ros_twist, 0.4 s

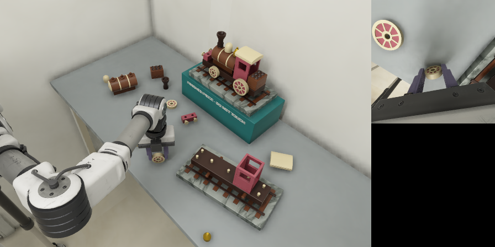R 630 -153 29, 0 0 -100, 86 -50 0, 40. Base. Camera 372 -666 813, 39 55 -74, 81 -58 0

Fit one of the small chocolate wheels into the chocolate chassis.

twist: {linear: {x: 0.024, y: -0.017, z: 0.180}, angular: {x: 0.00, y: -0.01, z: -0.30}}
gripper: {position: 0.031}
cmd_vel: {linear: {x: 0.000, y: 0.000}, angular: {z: 0.000}}
